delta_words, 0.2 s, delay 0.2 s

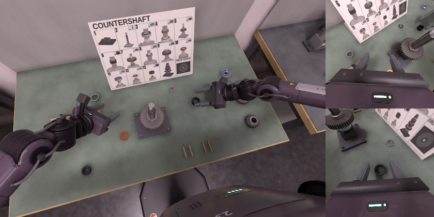R 196 681 308, -76 64 11, 15 0 99, 59. L -174 579 205, 33 74 59, 87 0 -49, 60. Base. Camera 1577, 4 94 35, 100 -5 0

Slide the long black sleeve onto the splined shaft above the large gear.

R down 12 near 1 tipaway 0 open 3 L left 61 down 15 away 40 tipnear 5 ccw 12 tipleft 2 B500500500
